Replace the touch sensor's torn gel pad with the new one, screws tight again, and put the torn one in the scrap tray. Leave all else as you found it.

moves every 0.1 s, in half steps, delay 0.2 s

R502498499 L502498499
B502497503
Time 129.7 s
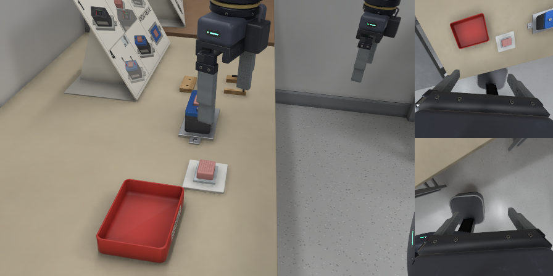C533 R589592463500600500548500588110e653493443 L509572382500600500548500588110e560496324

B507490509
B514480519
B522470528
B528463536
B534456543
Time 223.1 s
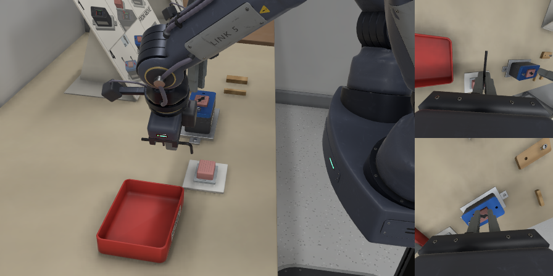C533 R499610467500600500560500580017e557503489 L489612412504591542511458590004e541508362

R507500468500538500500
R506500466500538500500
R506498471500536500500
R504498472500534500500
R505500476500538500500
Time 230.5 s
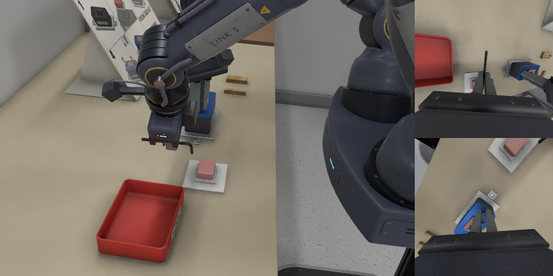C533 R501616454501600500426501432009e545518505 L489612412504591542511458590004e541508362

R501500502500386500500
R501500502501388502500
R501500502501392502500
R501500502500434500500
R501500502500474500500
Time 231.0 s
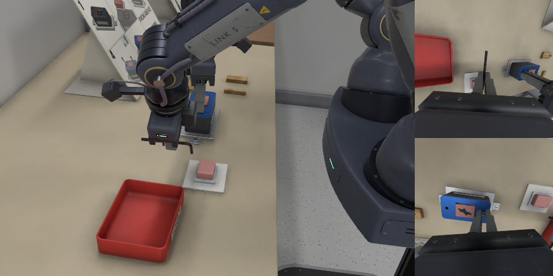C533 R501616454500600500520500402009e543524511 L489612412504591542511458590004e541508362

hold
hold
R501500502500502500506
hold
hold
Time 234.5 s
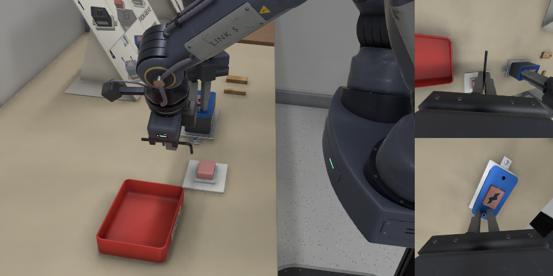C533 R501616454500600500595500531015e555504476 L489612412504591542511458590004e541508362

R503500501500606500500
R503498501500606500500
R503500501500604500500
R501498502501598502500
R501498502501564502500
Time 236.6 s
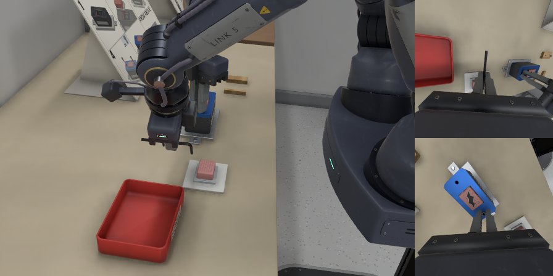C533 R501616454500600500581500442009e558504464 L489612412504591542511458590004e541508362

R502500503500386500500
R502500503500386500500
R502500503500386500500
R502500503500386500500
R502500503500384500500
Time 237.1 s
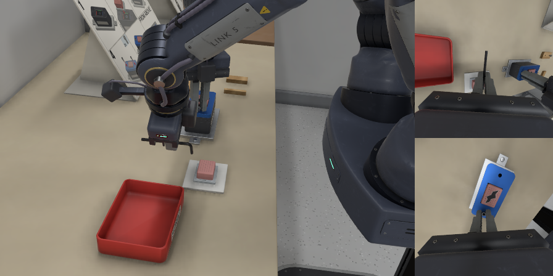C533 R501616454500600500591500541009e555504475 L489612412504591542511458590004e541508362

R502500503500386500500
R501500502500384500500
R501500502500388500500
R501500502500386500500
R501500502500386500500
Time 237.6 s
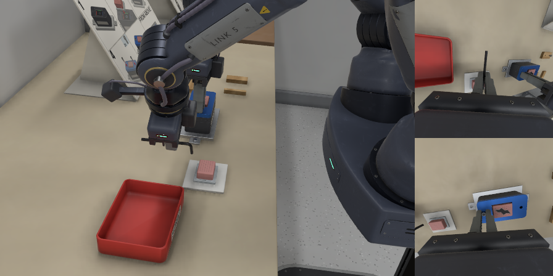C533 R501616454500600500510500600009e552506485 L489612412504591542511458590004e541508362

R501500502500386500500
R501500502500386500500e484522540
R499500503500386500500
R501500502500388500500
R501500502501388502500
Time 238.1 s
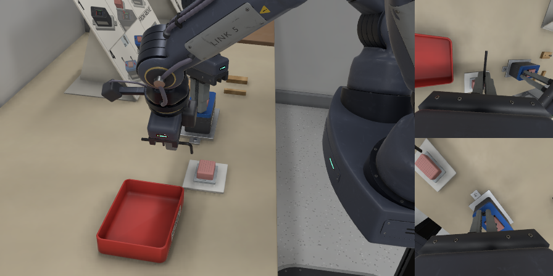C533 R501616454500600500419500558009e549510495 L489612412504591542511458590004e541508362

R501500502501386502500
R501500502500388500500
R501502502500388500500
R501502502500386500500
R501502502500388500500
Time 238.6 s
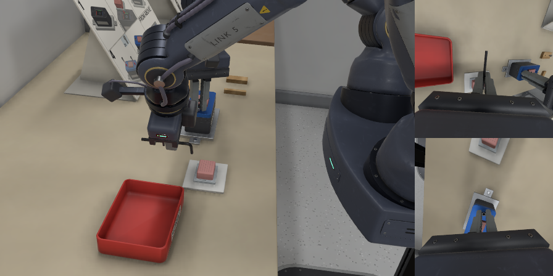C533 R501616454500600500409500459009e546515502 L489612412504591542511458590004e541508362

R501502502500386500500
R501502502498386501500
R501500502500386500500e487532529
R501500502500386500500
R502500503500394500500
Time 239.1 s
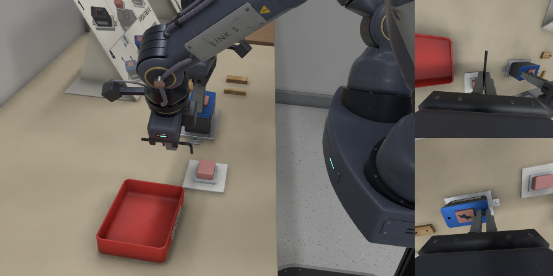C533 R501616454500600500489500401009e544521509 L489612412504591542511458590004e541508362

R502500503500432500500
R502500503500474500500
hold
hold
R502500503501502502506
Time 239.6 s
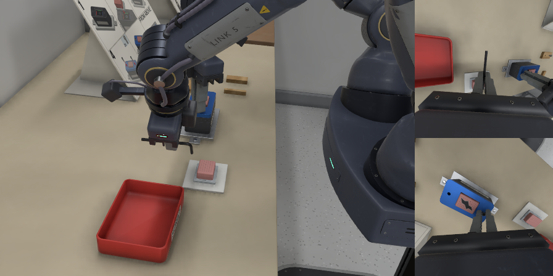C533 R501616454501600499549499413009e542527513 L489612412504591542511458590004e541508362

hold
hold
hold
hold
hold
R502500499500508500500
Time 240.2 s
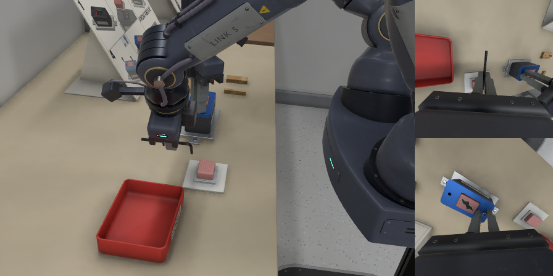C533 R501616454500600500548500412015e542527514 L489612412504591542511458590004e541508362

R502500499500544500500
R502498499500582500500
R503498501500602500500
R503498501500608500500
R503498501500608500500
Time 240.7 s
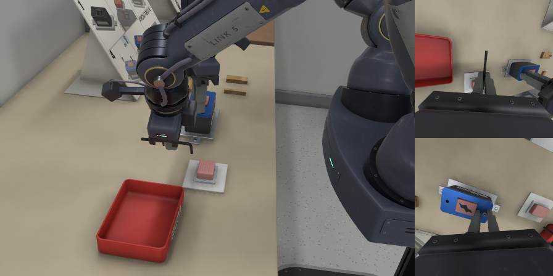C533 R501616454500600500520500402015e543524512 L489612412504591542511458590004e541508362

R502498499500606500500
R502498499500608500500e507484480
R502498499500608500500
R502498499500604500500
R502498499500606500500
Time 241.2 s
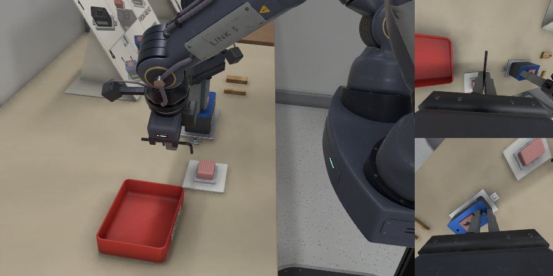C533 R501616454500600500429500429015e545518506 L489612412504591542511458590004e541508362

R503500501500608500500
R503498501500608500500
R503498501500608500500
R503500501500606500500
R503500501500604500500
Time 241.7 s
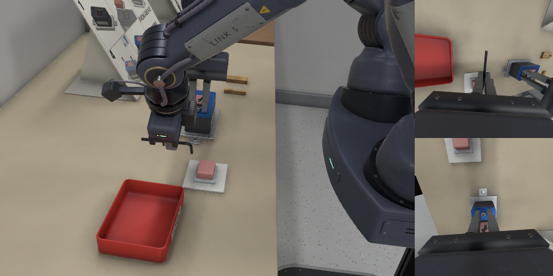C533 R501616454500600500402500518015e548513499 L489612412504591542511458590004e541508362

R503498501500606500500
R500498500500606500500
R500498500500606500500
R503498501500604500500e505492474
R503498501500608500500
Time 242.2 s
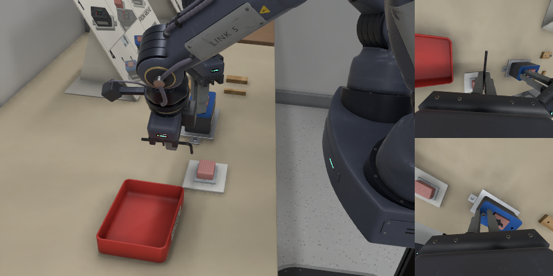C533 R501616454500600500461500592015e551508490 L489612412504591542511458590004e541508362

R503498501500608500500
R502498499500608500500
R503498501500606500500
R503500501500604500500
R503500501500606500500
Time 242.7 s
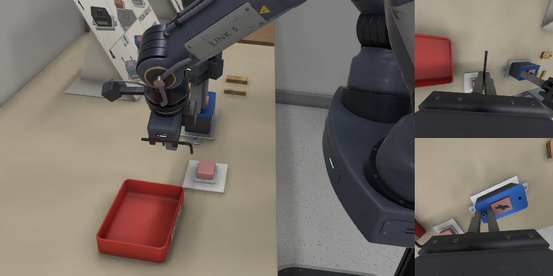C533 R501616454500600500555500584015e553506482 L489612412504591542511458590004e541508362

R503498501500606500500
R503498501500608500500
R503500501500606500500
R503500501500604500500
R503498501501604502500e507500465
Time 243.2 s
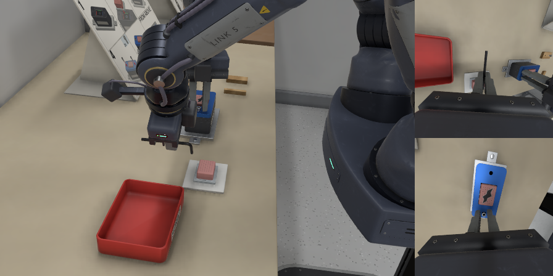C533 R501616454501600500600499501015e556504472 L489612412504591542511458590004e541508362

R503498501501606502500
R501498502500598500500
R501498502500562500500
R503498501500524500500
hold
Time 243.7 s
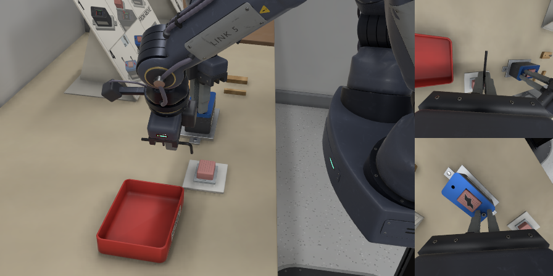C533 R501616454500600500560500420015e558504462 L489612412504591542511458590004e541508362

hold
R501498502
R498498501500498500495
hold
hold
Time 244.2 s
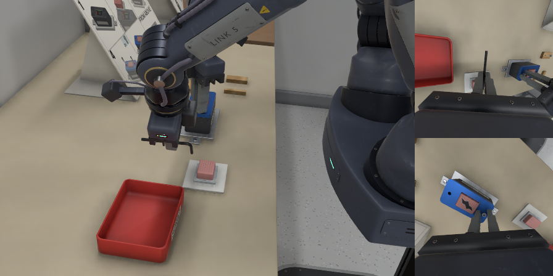C533 R501616454500600500551500414015e559504461 L489612412504591542511458590004e541508362

hold
hold
hold
hold
R502498503501500502497
hold
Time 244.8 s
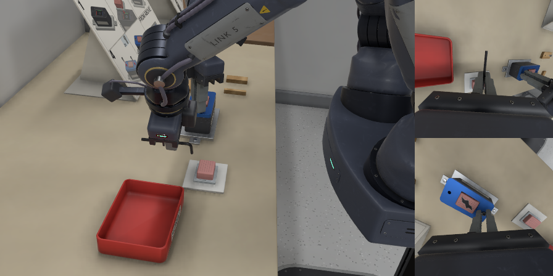C533 R501616454501600500551500414010e558504461 L489612412504591542511458590004e541508362

hold
R502500503500494500500
R502500503500454500500
R502500503500412500500
R502500503500392500500
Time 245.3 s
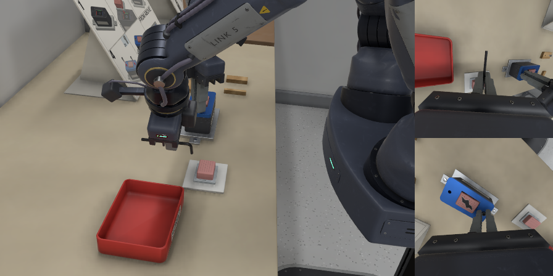C533 R501616454500600500556500417009e559504461 L489612412504591542511458590004e541508362

R502500503500384500500
R502500503500384500500
R502500503500384500500
R501500502500386500500
R499500503500384500500
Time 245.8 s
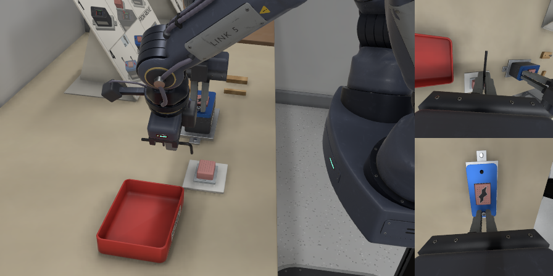C533 R501616454500600500600500501009e556504471 L489612412504591542511458590004e541508362

R499500503500386500500
R499500503500384500500
R499500503500388500500
R499500503498386501500
R499500503499386503500
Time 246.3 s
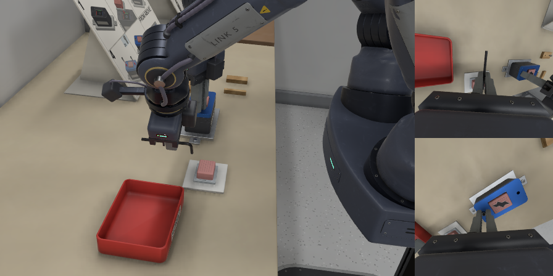C533 R501616454501600500549500587009e553505481 L489612412504591542511458590004e541508362

R499500503501386502500e485518541
R499500503500386500500
R499500503500384500500
R498500501498388501500
R498500501498386501500
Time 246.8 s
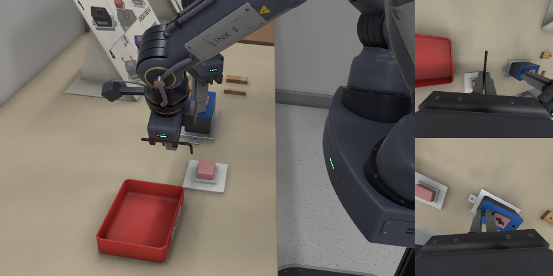C533 R501616454501600500449501586009e550509492 L489612412504591542511458590004e541508362

R498500501501386502500
R498500501501388502500
R498500501498388501500
R500500500498386501500
R500500500499386503500
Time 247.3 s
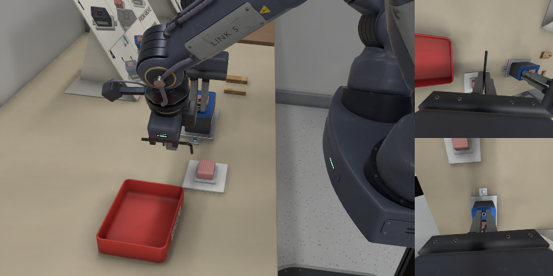C533 R501616454501600500400501500009e547514500 L489612412504591542511458590004e541508362

R501502502501386502500
R501502502500384500500
R501502502500384500500
R501502502498384501500e487532529
R501502502498388501500
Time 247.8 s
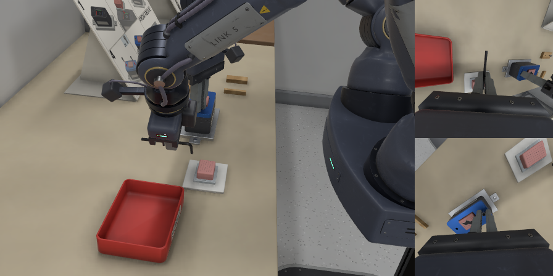C533 R501616454501600500450500413009e545519506 L489612412504591542511458590004e541508362

R501502502500386500500
R501502502500394500500
R501502502500432500500
R501502502500472500500
hold
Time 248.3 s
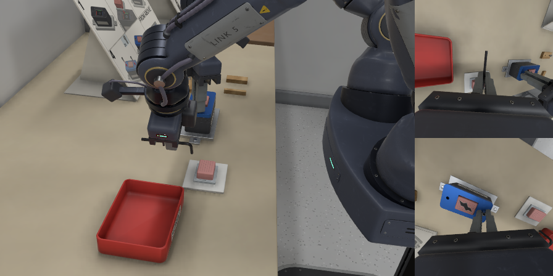C533 R501615454501600500544500410009e542526512 L489612412504591542511458590004e541508362

hold
R501502502501500502506
hold
hold
R501502502500502500500
R503498501500508500500
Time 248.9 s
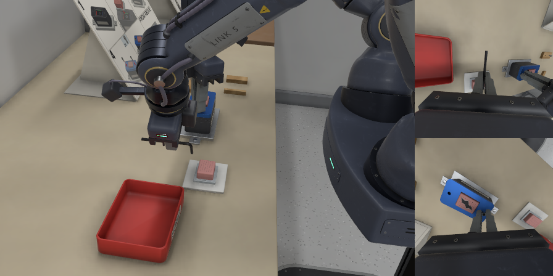C533 R501616454500600500549500413013e542526513 L489612412504591542511458590004e541508362

R503498501500544500500
R503498501500582500500
R502498499500604500500e507482484
R502498499500608500500
R503498501500606500500
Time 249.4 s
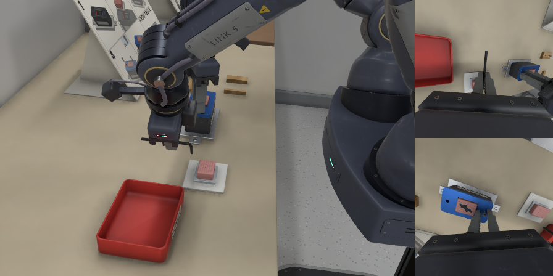C533 R501616454500600500520500402015e543524511 L489612412504591542511458590004e541508362

R503498501501604502500
R503498501501606502500
R502498499500604500500
R501498502500606500500
R501500502500606500500
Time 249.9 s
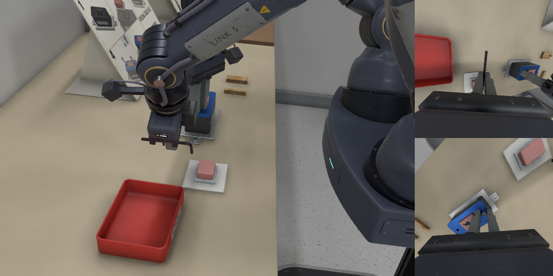C533 R501616454500600500430500429015e545518506 L489612412504591542511458590004e541508362

R503498501500606500500e505486481
R502498499500606500500
R502498499500604500500
R502498499500604500500
R503498501500606500500
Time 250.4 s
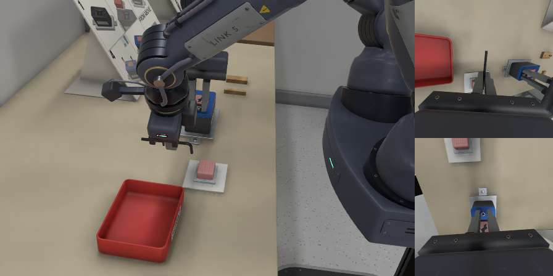C533 R501616454500600500402500519015e547513500 L489612412504591542511458590004e541508362

R503500501500606500500
R503498501500606500500
R503498501500604500500
R503498501500606500500
R503500501500606500500
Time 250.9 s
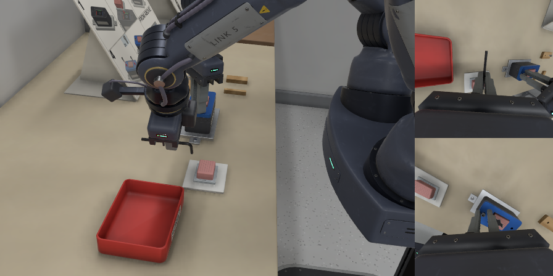C533 R501616454500600500460500592015e550509492 L489612412504591542511458590004e541508362

R503500501500604500500
R503500501500606500500
R502498499500608500500
R503498501500606500500
R501498502501608502500e508496467
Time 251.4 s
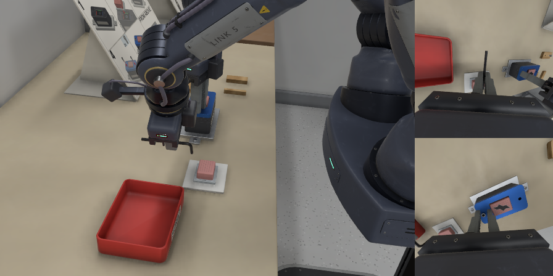C533 R501616454500600500554500584015e553506482 L489612412504591542511458590004e541508362

R501498502500604500500
R503498501500606500500
R503500501500606500500
R503500501500606500500
R500500500500604500500
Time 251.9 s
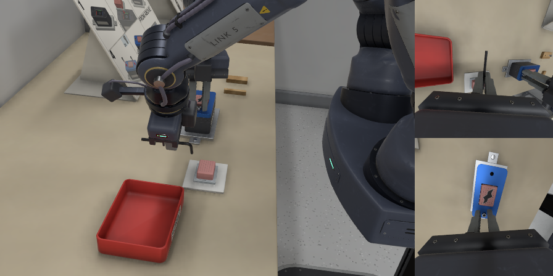C533 R501616454500600500600500503015e556504473 L489612412504591542511458590004e541508362

R502498499500604500500
R503498501500598500500
R503498501500564500500
hold
hold
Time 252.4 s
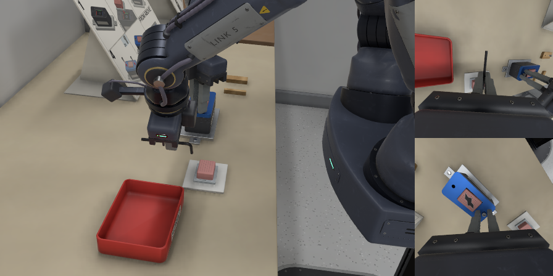C533 R501616454500600500560500420015e558504462 L489612412504591542511458590004e541508362

hold
R501498502503500501500
R501496502503500501495
hold
R503498501500500500495
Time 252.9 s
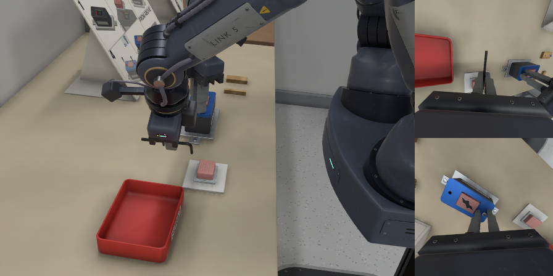C533 R501616454500600501551501414015e559504460 L489612412504591542511458590004e541508362

R502498503500500500497
hold
hold
hold
R502498503501500502497
R502498503501492502500
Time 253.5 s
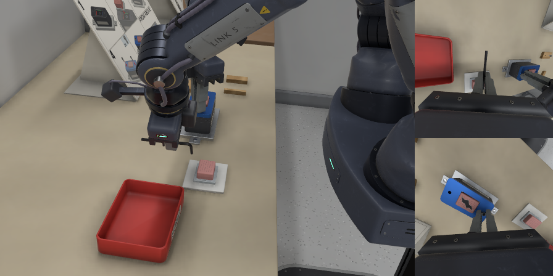C533 R501616454500600501551500414009e559504460 L489612412504591542511458590004e541508362

R501498502500454500500
R501500502500412500500
R501500502500390500500
R501500502500386500500
R501500502500386500500e485502553
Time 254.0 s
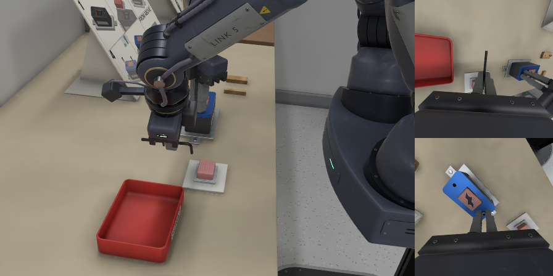C533 R501615454500600501576501435009e558504464 L489612412504591542511458590004e541508362

R501500502498388501500
R501500502498388501500
R501500502500388500500
R501500502500386500500
R499500503500388500500
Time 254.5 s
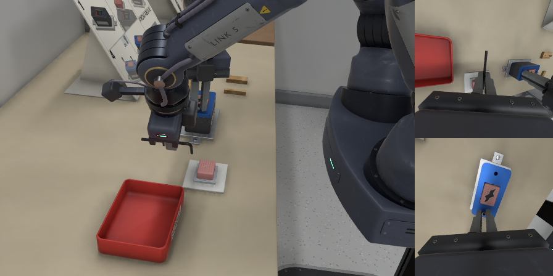C533 R501615454499600500595501532009e555504476 L489612412504591542511458590004e541508362

R501500502500386500500
R501500502500388500500
R501500502500386500500
R500500500500388500500
R500500500500386500500
